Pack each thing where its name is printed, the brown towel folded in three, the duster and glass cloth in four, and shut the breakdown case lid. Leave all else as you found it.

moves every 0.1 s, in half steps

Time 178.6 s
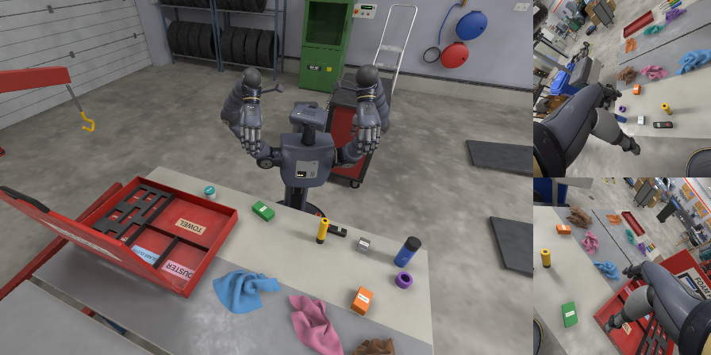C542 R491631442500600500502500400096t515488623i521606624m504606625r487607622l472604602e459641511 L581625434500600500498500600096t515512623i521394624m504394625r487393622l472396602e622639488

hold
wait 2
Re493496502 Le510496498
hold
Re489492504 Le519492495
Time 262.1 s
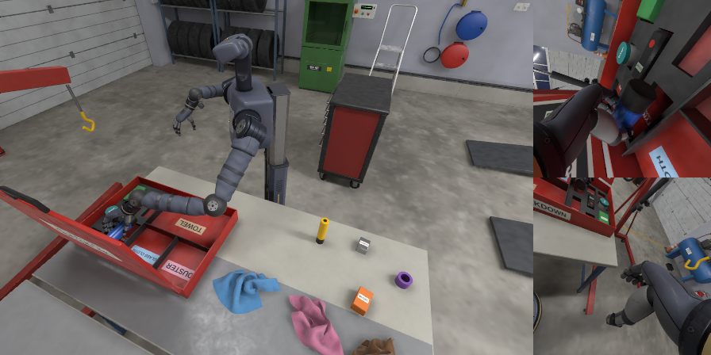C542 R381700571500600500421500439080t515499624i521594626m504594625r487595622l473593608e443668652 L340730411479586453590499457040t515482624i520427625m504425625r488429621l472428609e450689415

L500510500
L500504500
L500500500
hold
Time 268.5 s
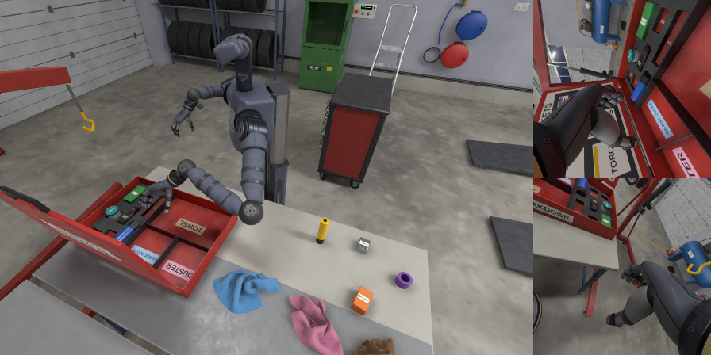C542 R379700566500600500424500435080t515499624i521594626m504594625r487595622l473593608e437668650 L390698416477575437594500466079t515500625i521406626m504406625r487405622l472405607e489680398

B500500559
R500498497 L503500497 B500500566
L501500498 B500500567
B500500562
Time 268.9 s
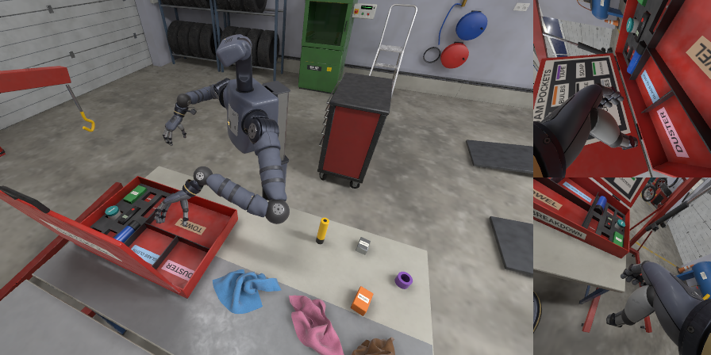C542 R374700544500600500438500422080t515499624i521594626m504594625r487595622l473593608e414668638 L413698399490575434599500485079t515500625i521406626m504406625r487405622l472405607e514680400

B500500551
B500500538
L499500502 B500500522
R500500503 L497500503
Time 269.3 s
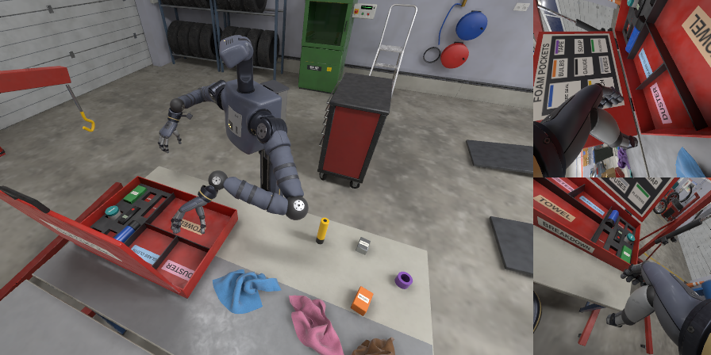C542 R373700530500600500448500415080t515499624i521594626m504594625r487595622l473593608e401668628 L429698390498575434600500497079t515500625i521406626m504406625r487405622l472405607e530680404

hold
hold
hold
R500500500 L498500499
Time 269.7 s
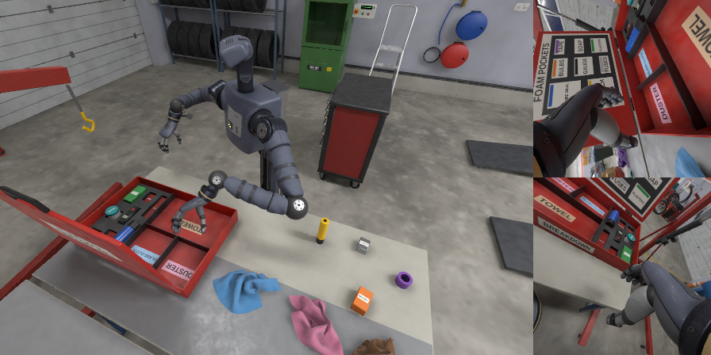C542 R373700531500600500448500415080t515499624i521594626m504594625r487595622l473593608e402668628 L429698391498575433600500497079t515500625i521406626m504406625r487405622l472405607e529680404

hold
hold
hold
L506500499503498503500
L514500496505496507500t500501500i500498500m500499500r500499500l500499500
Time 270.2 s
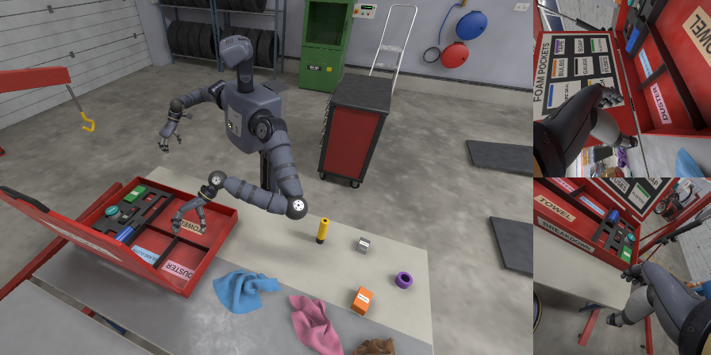C542 R373700531500600500448500415080t515499624i521594626m504594625r487595622l473593608e402668628 L429698391497575434600501497079t515500625i521406626m504406625r487405622l472405607e530680404

L529502490508494512500
L541504487513492516500t500502500m500498500r500498500l500499499
L551502485518488519500
L558502482518486522500t500502500i500499500m500498500r500498500l500498499e587412506
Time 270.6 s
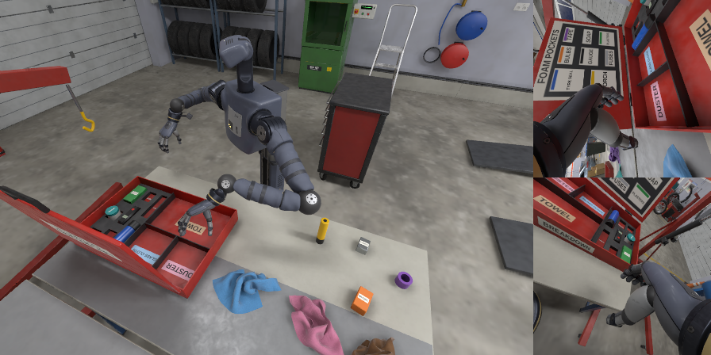C542 R373700531500600500448500415080t515499624i521594626m504594625r487595622l473593608e402668628 L437699388493581441599512504083t515502625i521404626m504404625r487404622l472406607e543672406

L550502486515488520500e571396501
L535502492513492516500e551428507
L529504493513494513500e543486527
L536506490514492514500i500499500m500499500r500499500l500497499e548532552
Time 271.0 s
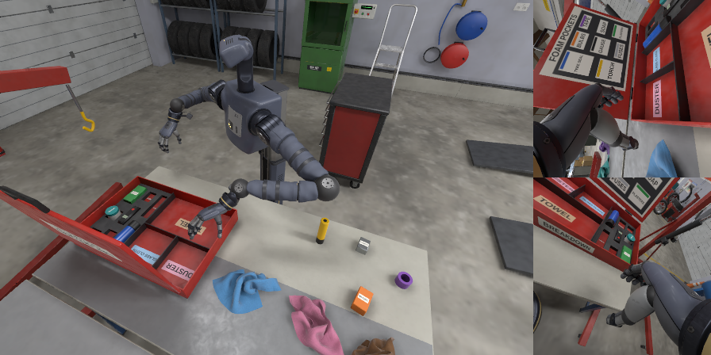C542 R373700531500600500448500415080t515499624i521594626m504594625r487595622l473593608e402668628 L445699386485585449596524513085t515504624i521403626m504403625r487402622l472405607e556658409

L551504485518488519500e559550576
L562504481518486522500t500501500i500498500m500498500r500499500l500497498e560546587
L565506480520486524500l500498499e556530586
L562504483520486524500t500502500r500499500e550514579
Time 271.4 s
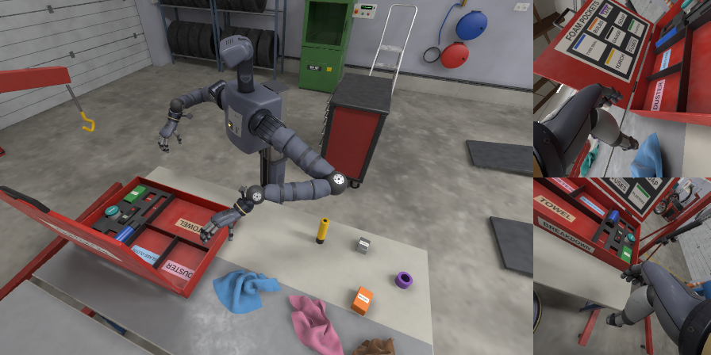C542 R373700531500600500448500415080t515499624i521594626m504594625r487595622l473593608e402668628 L457700383475588460589537526088t515505624i521401626m504402625r487401622l472402605e569667426

L561502488520486524500e543514581
L563500495520486524500e536516586
L568496501520486524500e534510589
L571492508520486524500e532500588
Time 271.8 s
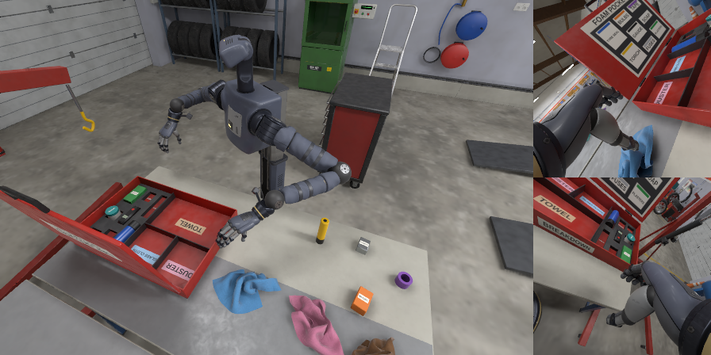C542 R373700531500600500448500415080t515499624i521594626m504594625r487595622l473593608e402668628 L471700382463588470578547541090t515506624i521401626m504401625r487401622l472401605e577669445

L571490511521486525500e529490585
L570490513521486525500e522490584
L571490511521486525500e508514592
L571490511521486525500e488548598
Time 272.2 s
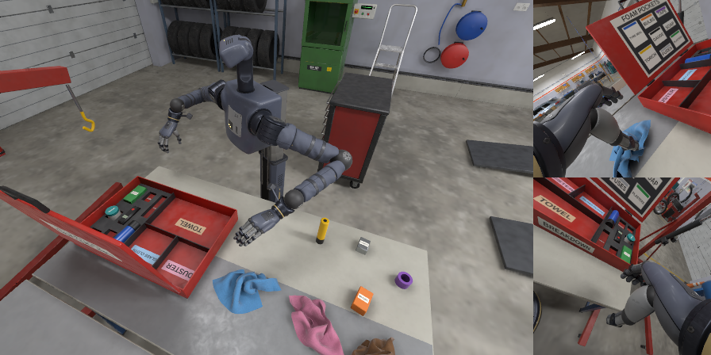C542 R373700531500600500448500415080t515499624i521594626m504594625r487595622l473593608e402668628 L486698385449584479563553557090t515506624i521401626m504401625r487401622l472401605e582669464

L570490515521486525500e468568597
L570490515520486524500e456570590
L568490514520488524500e451564573
L568492514521488525500e451556558
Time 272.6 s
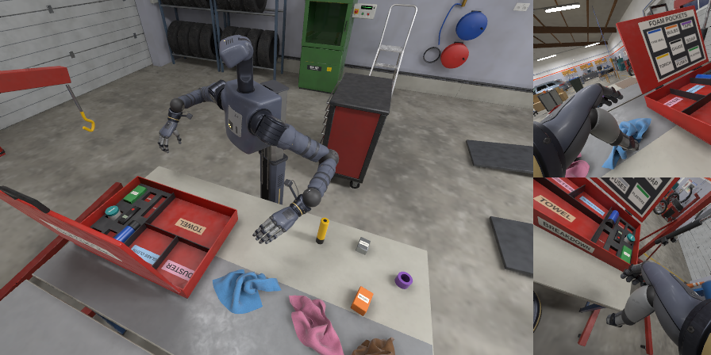C542 R373700531500600500448500415080t515499624i521594626m504594625r487595622l473593608e402668628 L501695388437576484547554570090t515506624i521401626m504401625r487401622l472401605e573683484

L571494514521486525500e462534547
L571492514521486525500e479512539
L571492517521488525500
L575492519522488523500
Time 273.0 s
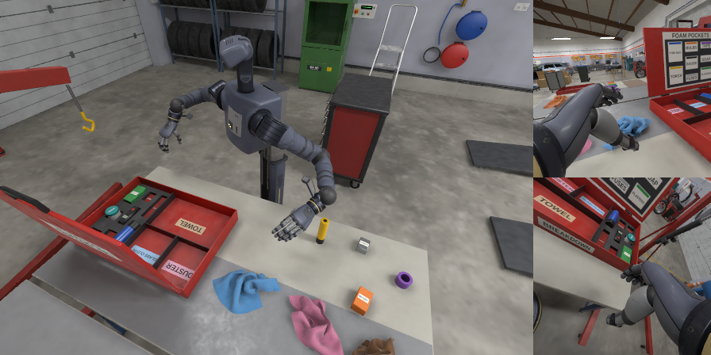C542 R373700531500600500448500415080t515499624i521594626m504594625r487595622l473593608e402668628 L516693392424564488529549582090t515506624i521401626m504401625r487401622l472401605e567688493

L578492522522486523500
L578494524521486525500e487496536
L580496528520484524500e479506532
L582494533521484522500e479510526
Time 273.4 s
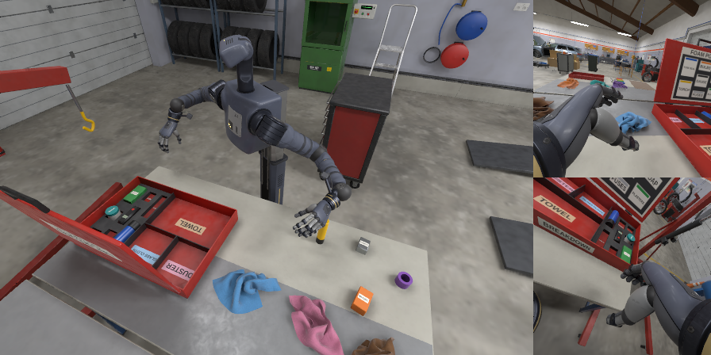C542 R373700531500600500448500415080t515499624i521594626m504594625r487595622l473593608e402668628 L531691396416553489513540591090t515506624i521401626m504401625r487401622l472401605e565687501

L582494533521486522500e479512519
L582494533521486522500e480516509
L583496531522486523500e482516503
L583496531521486525500e490508502
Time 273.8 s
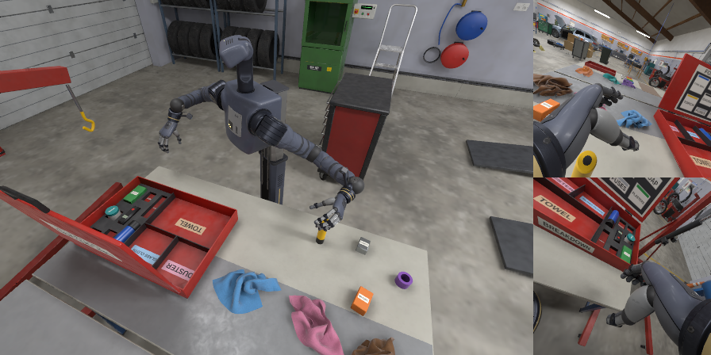C542 R373700531500600500448500415080t515499624i521594626m504594625r487595622l473593608e402668628 L551689404409539486495524597090t515506624i521401626m504401625r487401622l472401605e560690504

L582494533520486524500e496502502
L577496532521486522500e498502499
L571502529519486521500e498506493
L556516522515490517500e496512489
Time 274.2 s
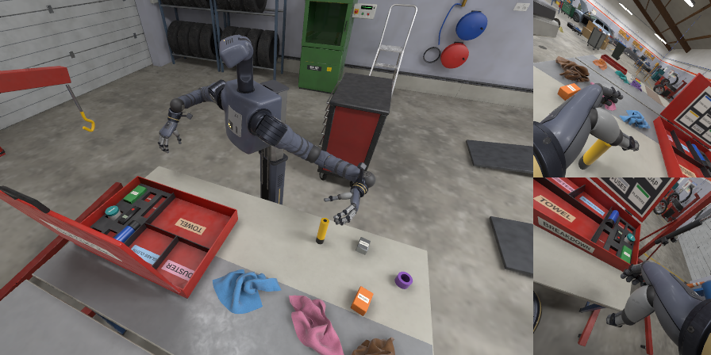C542 R373700531500600500448500415080t515499624i521594626m504594625r487595622l473593608e402668628 L566688410406527481483509598090t515506624i521401626m504401625r487401622l472401605e559691504

L536534513510494513500e495512491
L515550507507496511500e491514492
L499564502502500507500
L488572498499502504500t500499500
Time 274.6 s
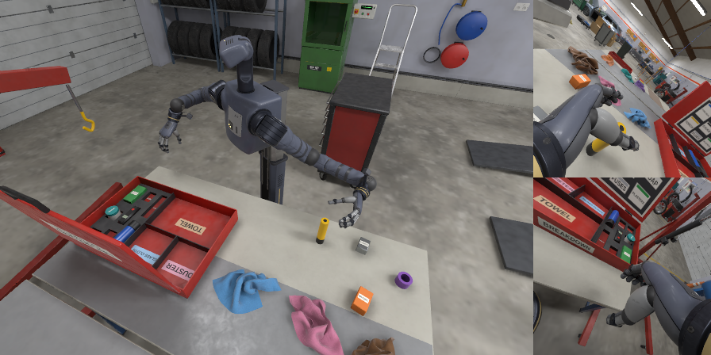C542 R373700531500600500448500415080t515499624i521594626m504594625r487595622l473593608e402668628 L573698413404518478478500597090t515506624i521401626m504401625r487401622l472401605e557695502

L485570496
L485564496500500503500t500498500m500501500r500502500l500501501
L487554497t501489502i500505501m500503500
L487544497t500496500i500504500m500505500r500504500l500503502
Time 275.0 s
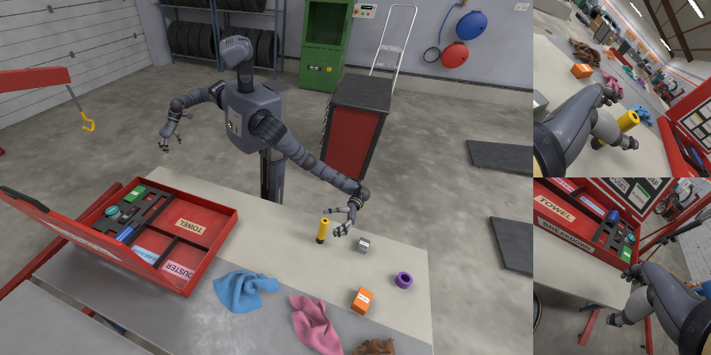C542 R373700531500600500448500415080t515499624i521594626m504594625r487595622l473593608e402668628 L569712412404515478478500598085t515502625i521402626m504402625r487402622l472402606e553699499

L488536498l500502501
L487530497t500501499i500501499m500505500r500504500l500504502
L488528496t500498499i500503499r500504500l500503501
L490528497t500497500i500504500m500505500r500504500l500503501
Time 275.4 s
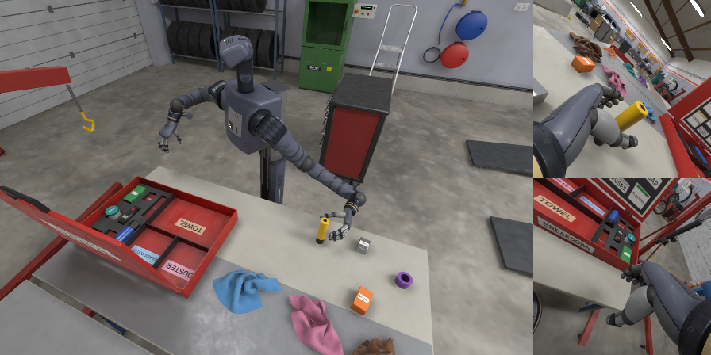C542 R373700531500600500448500415080t515499624i521594626m504594625r487595622l473593608e402668628 L567719412404516478478500598076t515499625i521407625m504408625r487407622l472407608e551701497

L488528498t500496500i500505500r500504500l500503501
L488528498t500495500i500506500m500505500r500505500l500504501
L491524498m500503500
L493518497t500499500i500501500m500501500r500503500l500503501
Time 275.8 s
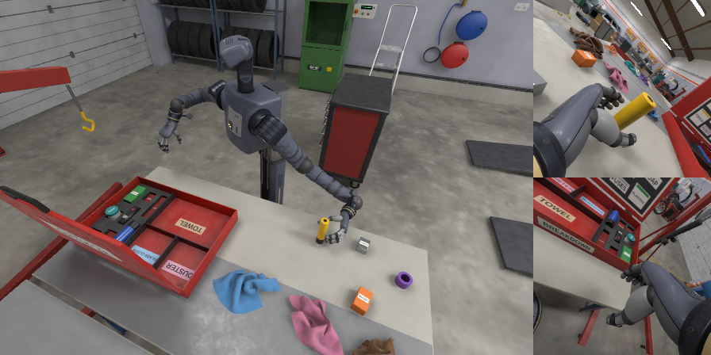C542 R373700531500600500448500415080t515499624i521594626m504594625r487595622l473593608e402668628 L565725411404516478478500598065t515494624i521413625m504413625r487412622l472411609e549703496

L494512498t500493500i500504500m500502500
L497506500t500498500i500501500m500501500
Lt500494500i500504500m500502500
L500500500t500502500i500499500m499500500
Lm499500500
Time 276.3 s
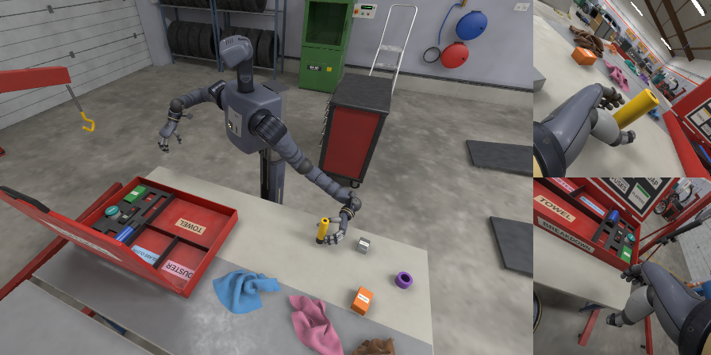C542 R373700531500600500448500415080t515499624i521594626m504594625r487595622l473593608e402668628 L564726411404516478478500598058t515489625i521416625m504415625r487414622l472413610e548704496

Lm500499500
Lt500496500i500505500m501505500r500505500l500504500
hold
Li500505500m500505500r500505500l500503500
Lt500496500i500505500m500505500r500505500l500503500
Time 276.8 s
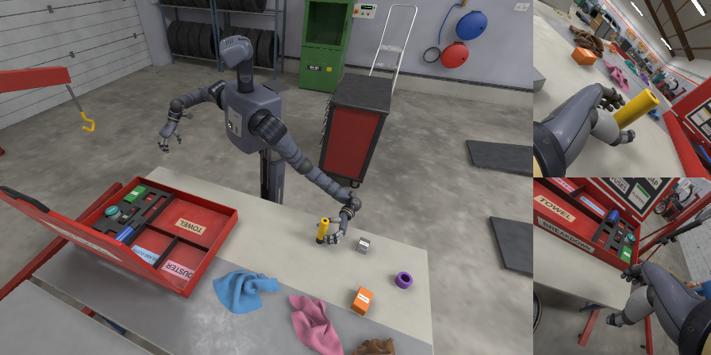C542 R373700531500600500448500415080t515499624i521594626m504594625r487595622l473593608e402668628 L564726411404516478478500598052t515487625i521420625m504420625r487419622l472417610e548704496

Lt500496500i500505500m500505500r500505500l500503500
Lt500496500i500505500m500505500r500505500l500503500
Lt500496500i500505500m500505500r500505500l500503500
Lt500496500i500505500m500505500r500506500l500503500
